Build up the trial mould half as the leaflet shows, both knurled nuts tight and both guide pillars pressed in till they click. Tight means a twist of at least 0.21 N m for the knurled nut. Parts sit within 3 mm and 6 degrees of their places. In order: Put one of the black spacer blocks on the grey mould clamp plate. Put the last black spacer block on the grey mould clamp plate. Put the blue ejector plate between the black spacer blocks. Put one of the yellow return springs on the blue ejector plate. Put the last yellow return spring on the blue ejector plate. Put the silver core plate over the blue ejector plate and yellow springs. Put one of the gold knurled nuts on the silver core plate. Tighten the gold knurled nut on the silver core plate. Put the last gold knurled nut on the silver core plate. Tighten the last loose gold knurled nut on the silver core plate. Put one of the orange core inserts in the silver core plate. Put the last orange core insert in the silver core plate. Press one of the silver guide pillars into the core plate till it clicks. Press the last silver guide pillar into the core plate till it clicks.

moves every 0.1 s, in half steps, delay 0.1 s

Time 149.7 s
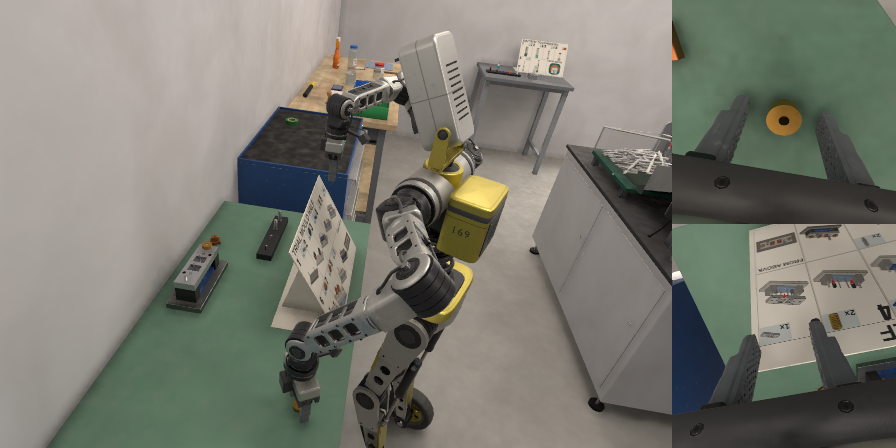C534 R511655547500600500486500401043e562597598 L498726398500600500537500407059e546619385

L500500500500500500460
L500500500500500500460
L500500500500500500490
L500500500500500500490
L500500500500500500490
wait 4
L499478498e522496500
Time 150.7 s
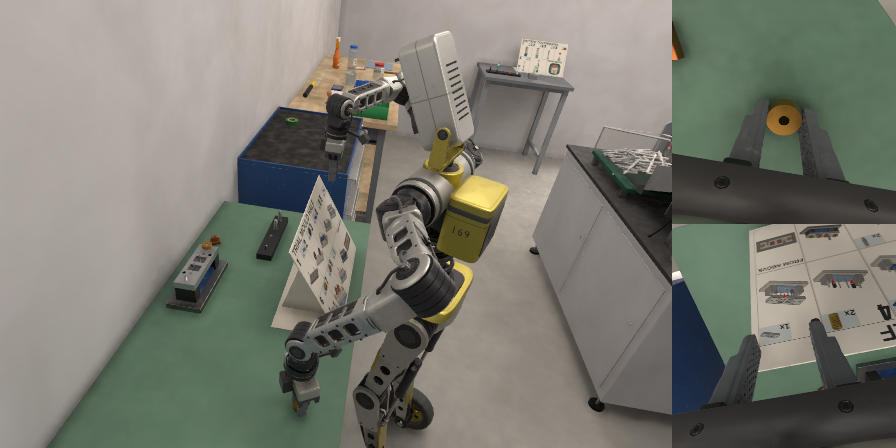C534 R511655547500600500486500401043e562597598 L498727398500600500537500407028e546619385

L499454498
L499442498
L499444498
L499464498
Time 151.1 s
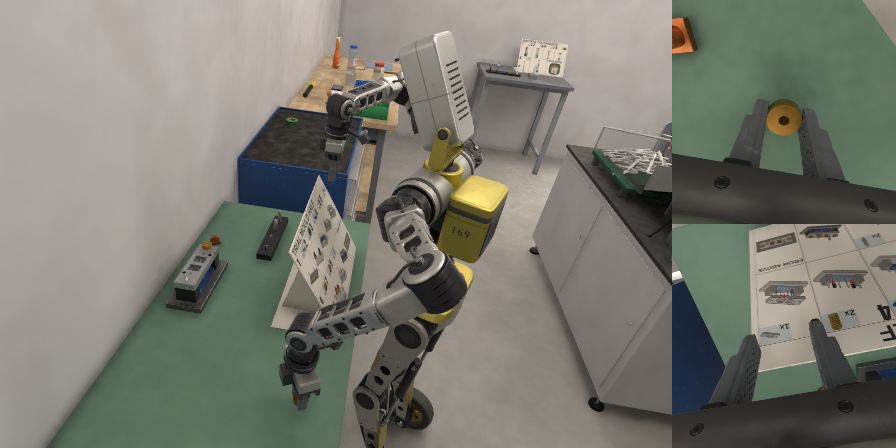C534 R511655547500600500486500401043e562597598 L498718398500600500537500407028e551616386

hold
hold
hold
hold
L493474507
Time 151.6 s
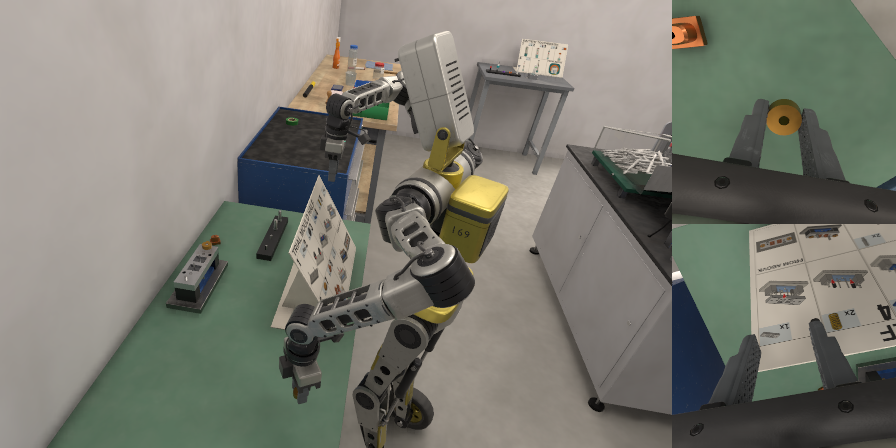C534 R511655547500600500486500401043e562597598 L498714398500600500537500407028e553614387

L482450516500498500500
L461448539500482500500e486498500
L439458561500468500500e458510494
L424472570500462500500e429520493
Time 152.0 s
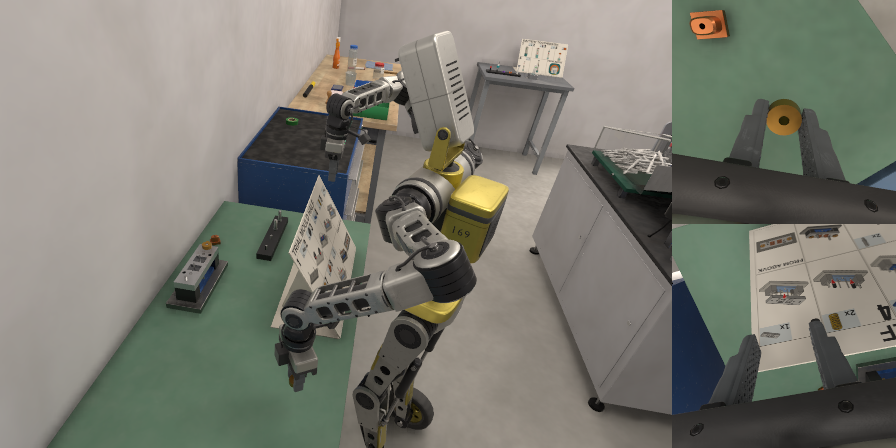C534 R511655547500600500486500401043e562597598 L494706402500600500542500409028e553612387

L418484572500460500500e414524496
L416490573500460500500e406532501
L417492575500462500500e404540507
L418490576501462502500
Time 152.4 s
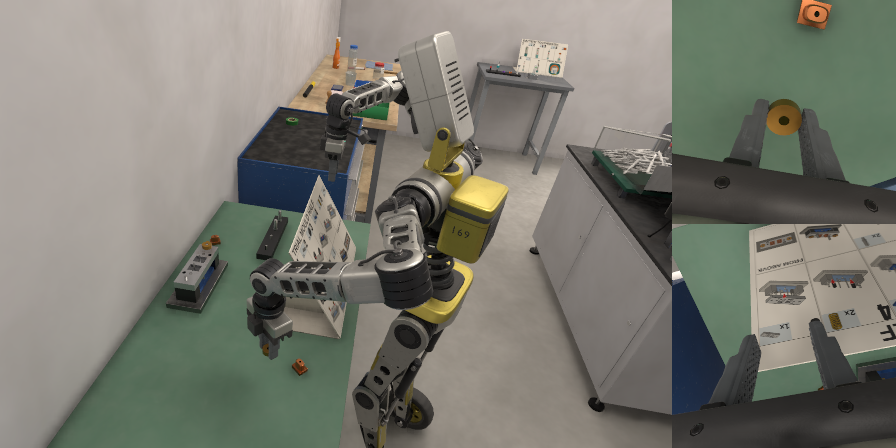C534 R511655547500600500486500401043e562597598 L477701418501600500566499425028e535618387

L419488578501462502500
L422490579500462500500
L422490579500462500500
L420490580501462502500
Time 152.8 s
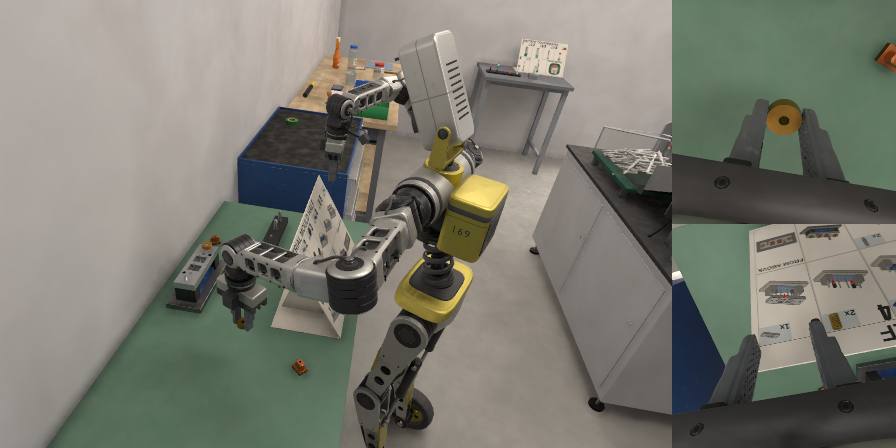C534 R511655547500600500486500401043e562597598 L461699432501600500583499444028e514627392

L419492578499462503500
L418492576498462501500
L418492576500462500500
L417490575501462502500
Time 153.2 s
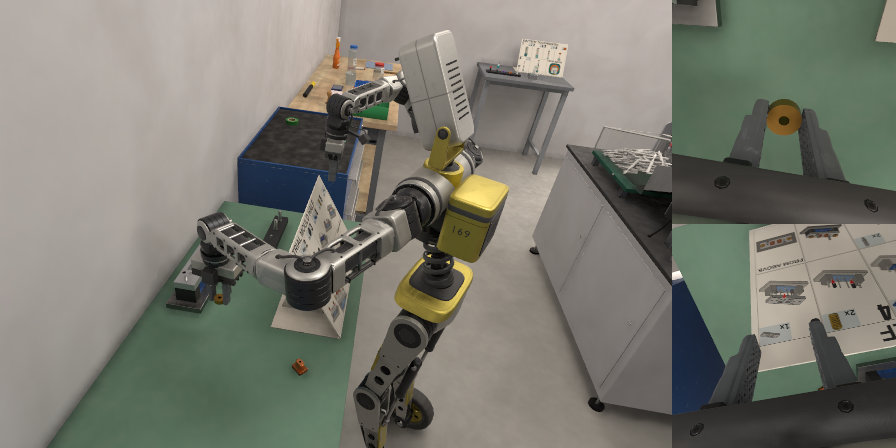C534 R511655547500600500486500401043e562597598 L444698450501600500595499470028e496637404

L418490572499462503500
L419488574499462503500
L423492573499464503500
L440508558499474503500
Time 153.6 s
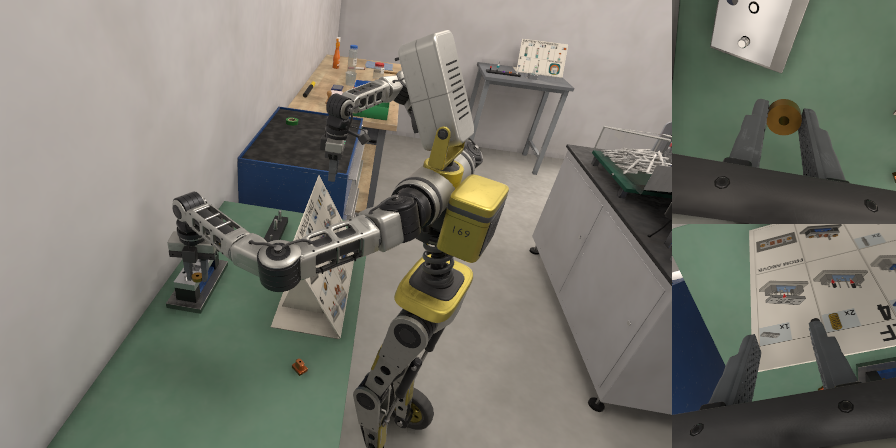C534 R511655547500600500486500401043e562597598 L424695468501600500600499502028e481644424

L460526538499484503500
L479526516501492502500
L494518502
L498512497
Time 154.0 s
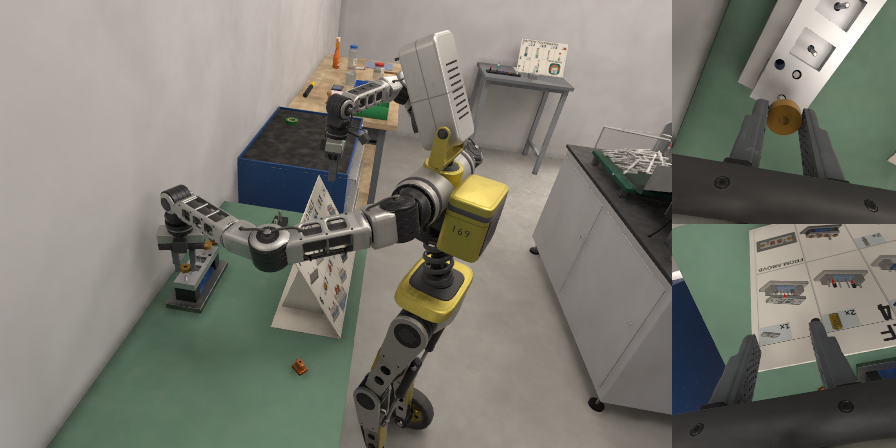C534 R511655547500600500486500401043e562597598 L415699478500600500599500517028e476645439

L501508497
hold
hold
hold
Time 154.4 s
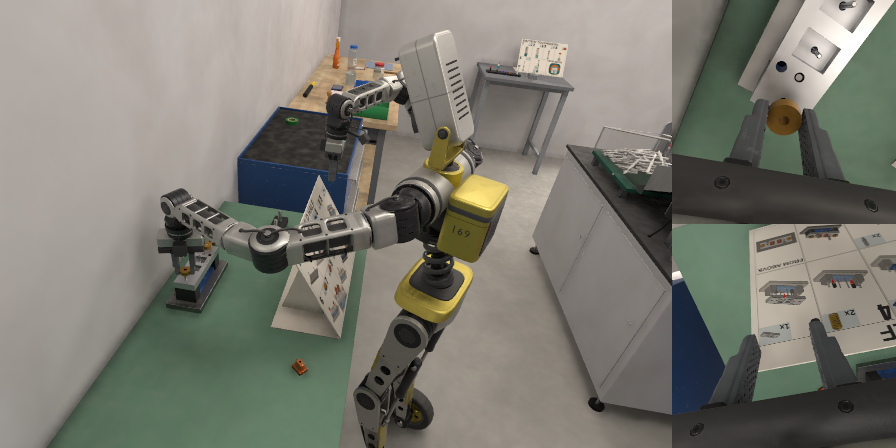C534 R511655547500600500486500401043e562597598 L415701477500600501599500517028e476646439

L499502498
L500504496497500499500
hold
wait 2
L500504500
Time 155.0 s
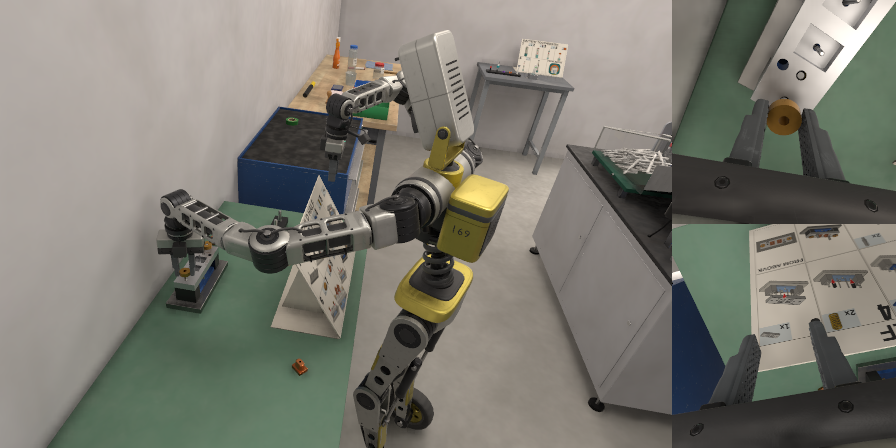C534 R511655547500600500486500401043e562597598 L415701477500600499599500517028e476646439

L501508502
L501510502
L501512502
L500514500
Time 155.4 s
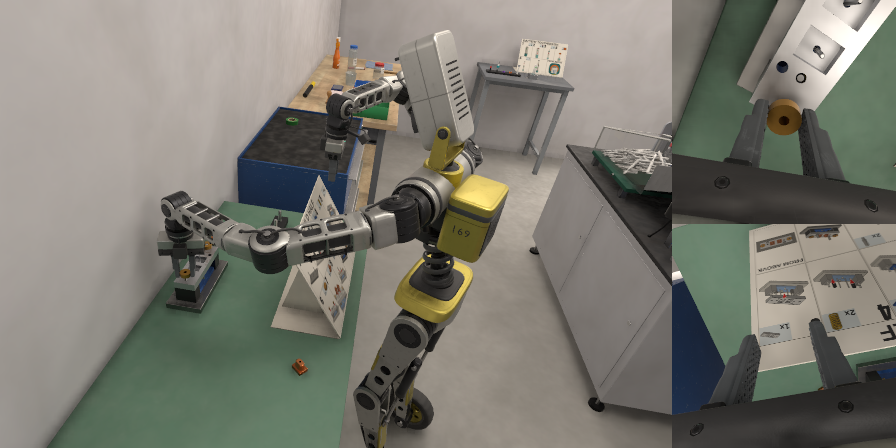C534 R511655547500600500486500401043e562597598 L415703477500600499599500517028e476647439

L500512500502506499500
L502506499502544499500
L502504499500584500500
L502504499500604500500
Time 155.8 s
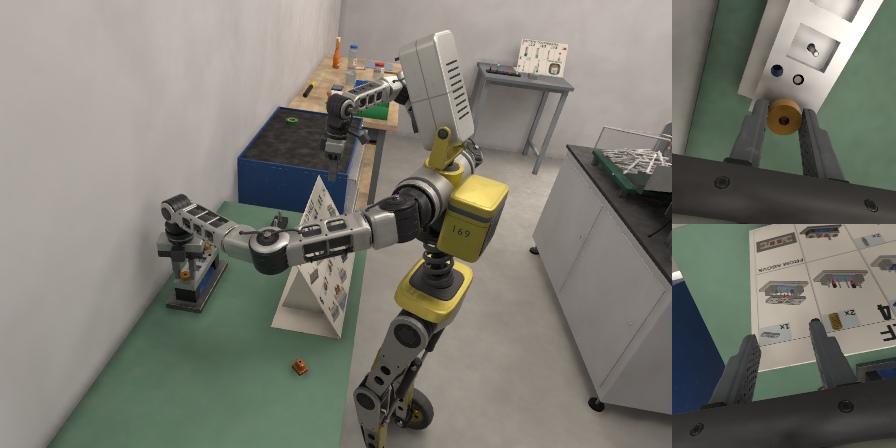C534 R511655547500600500486500401043e562597598 L415705477500600500600500495028e476647439

L502504499500610500500
L502504499500610500500
L502504499500608500500
L502504499500608500500
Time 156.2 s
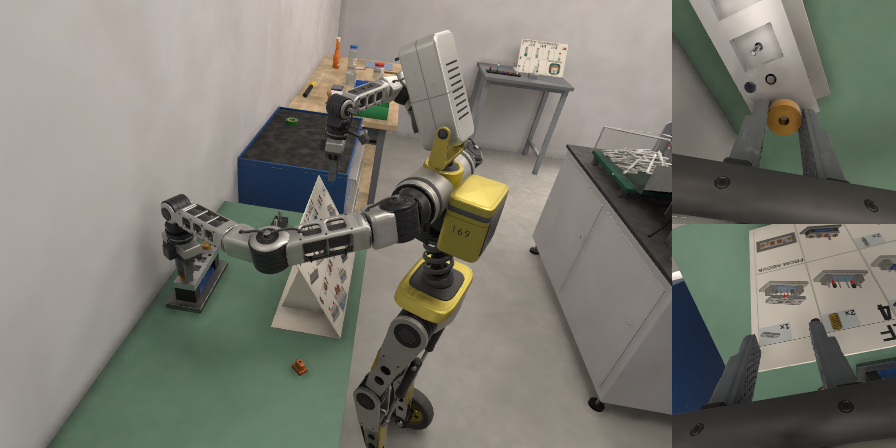C534 R511655547500600500486500401043e562597598 L415705477500600500566500425028e476647439

L502504499500610500500
L502504499500610500500
L501504497500602500500
L501504497500564500500
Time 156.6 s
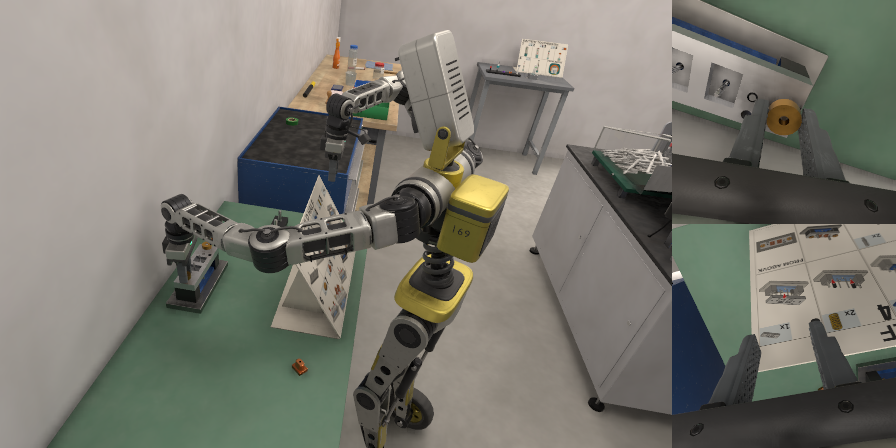C534 R511655547500600500486500401043e562597598 L415705477500600500491500400028e476646439

hold
L501504497500504500500
hold
L501504497500500500514
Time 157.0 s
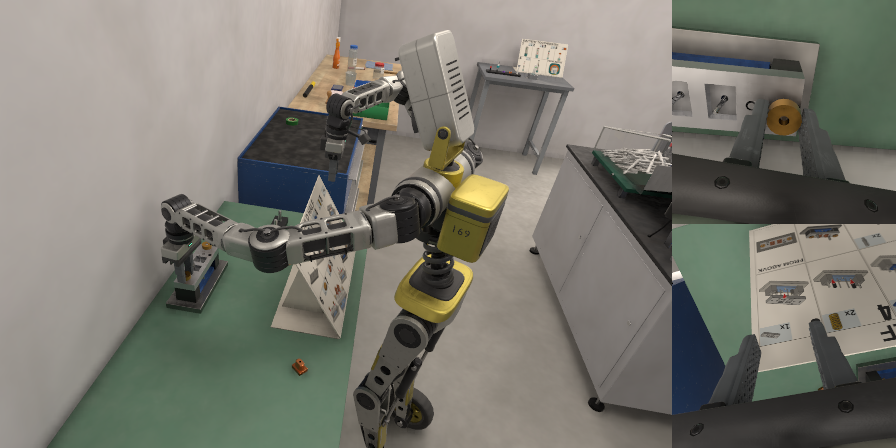C534 R511655547500600500486500401043e562597598 L415705477500600500473500404028e476646439

L501504497500500500510
hold
hold
L501498502500492500500
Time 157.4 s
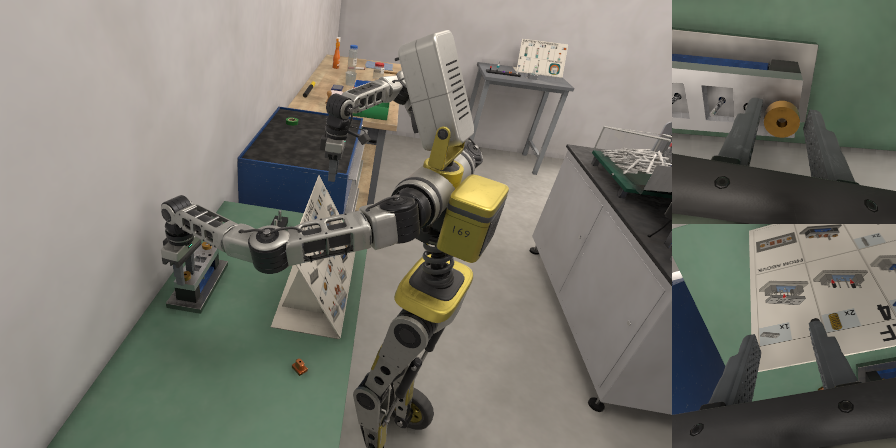C534 R511655547500600500486500401043e562597598 L415705477500600500473500404038e476646438

L500498500500454500500
L498500501500410500500
L498500501500390500500
L500500500500388500500
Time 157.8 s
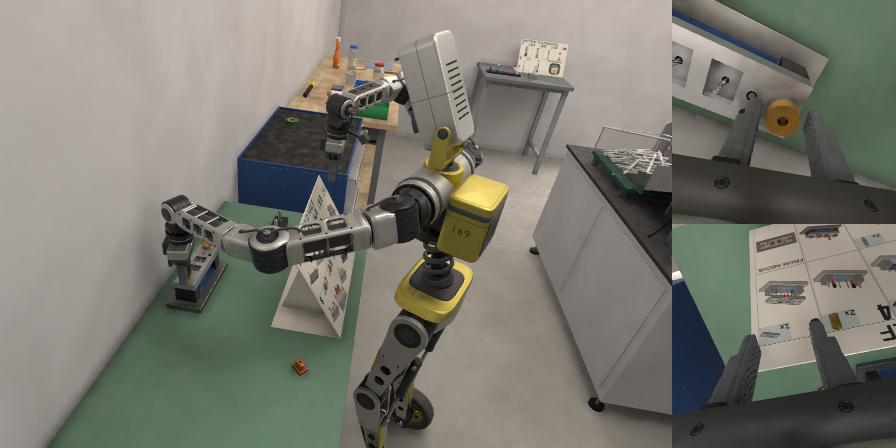C534 R511655547500600500486500401043e562597598 L415705477500600500517500401038e476646439

L499500498500388500500
L500500500500386500500
L501500502500386500500
L501500502500386500500
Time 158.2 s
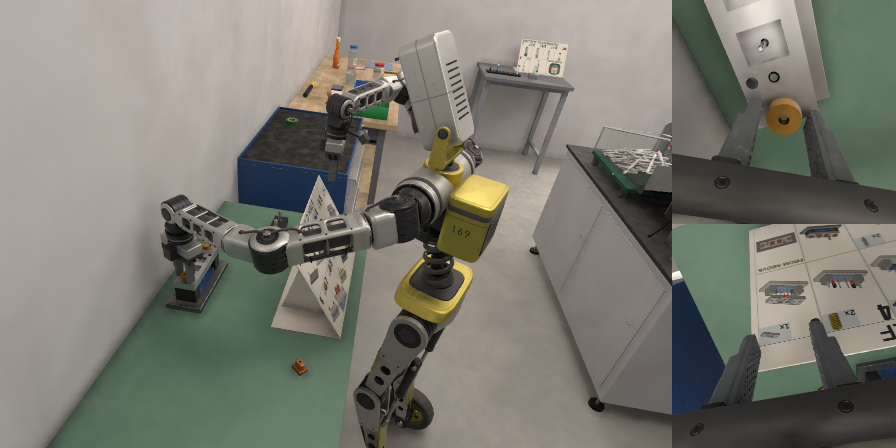C534 R511655547500600500486500401043e562597598 L415705477500600500585500448038e476647439

L500500500500388500500
L500500500500396500462
L500500500500434500500
L500500500500476500500
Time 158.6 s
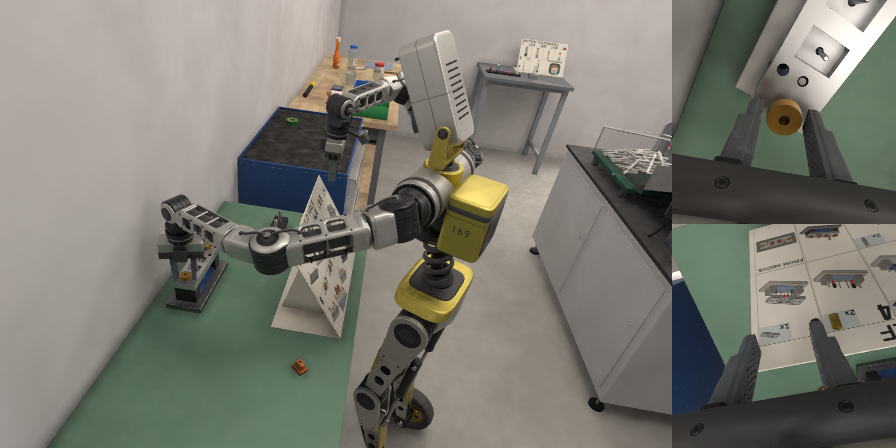C534 R511655547500600500486500401043e562597598 L415705477500600500597500523026e476648439

hold
L500500500500508500500
L500500500500546500500
L500500500500588500500
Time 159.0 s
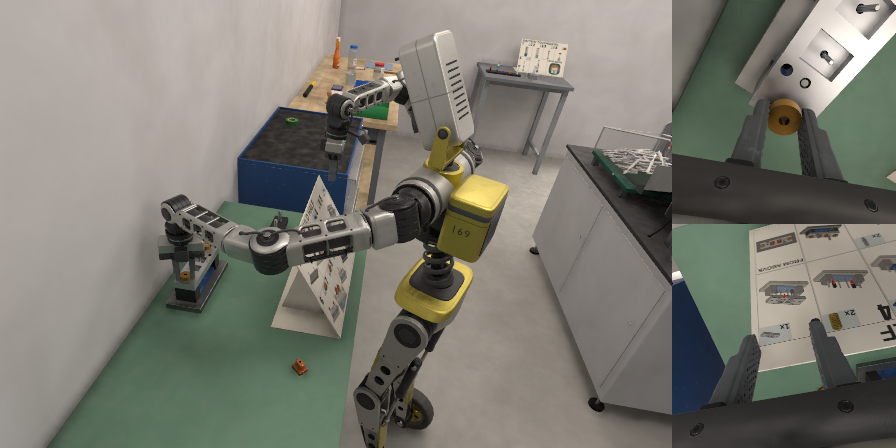C534 R511655547500600500486500401043e562597598 L415705477500600500598500521026e476648439

L500500500500608500500
L500500500500610500500
L500500500500612500500
L500500500502612499500
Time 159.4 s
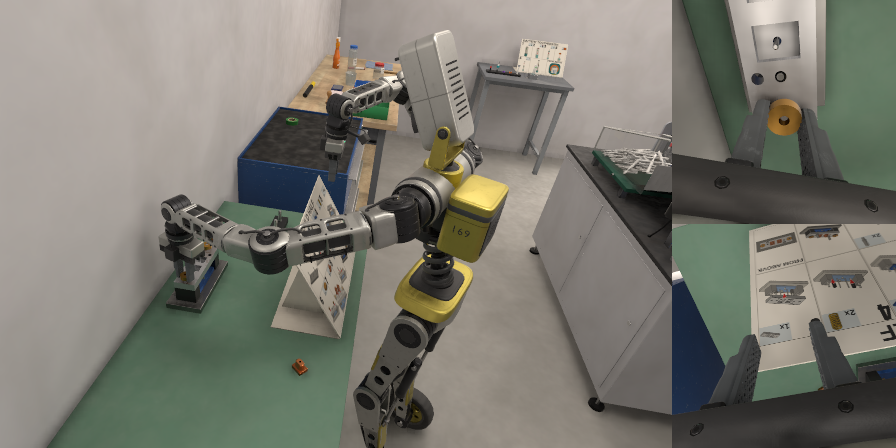C534 R511655547500600500486500401043e562597598 L415705477500600500584500445026e476647439

L500500500500612500500
L500500500500612500500
L502500499500610500500
L502500499500604500500
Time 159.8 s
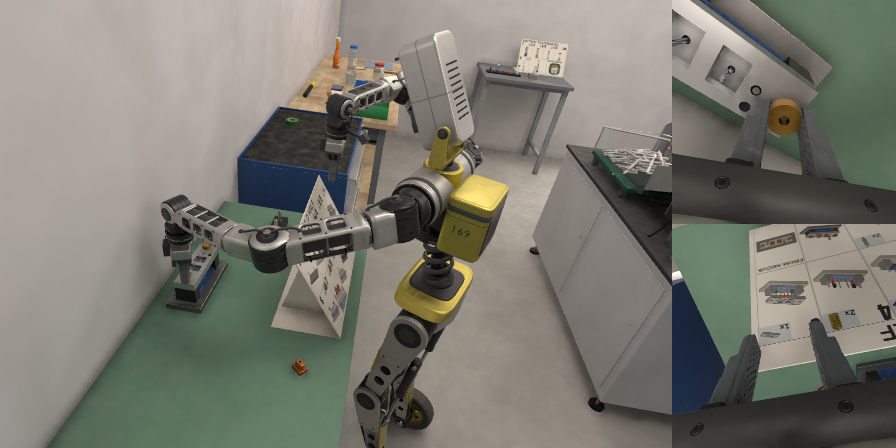C534 R511655547500600500486500401043e562597598 L415705477500600500515500401026e476646439

L502500499499566498500
hold
hold
L501500497500500500500
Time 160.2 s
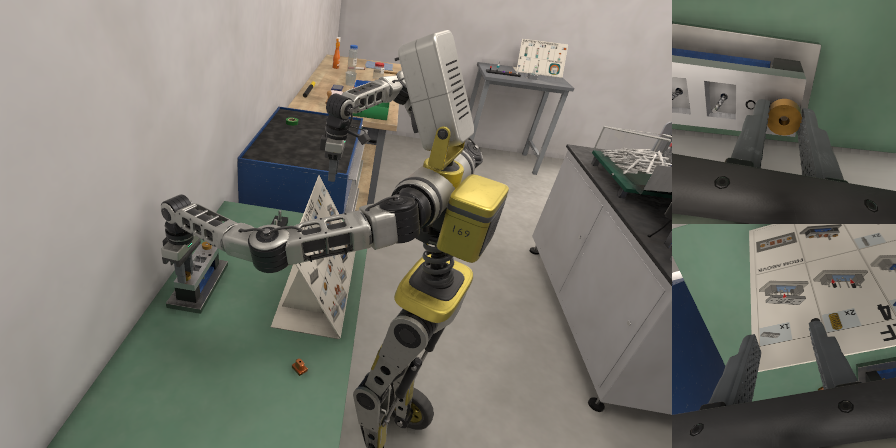C534 R511655547500600500486500401043e562597598 L415705477500600500476500403026e476646439

hold
hold
L502500499500500500515
L502500499500500500512
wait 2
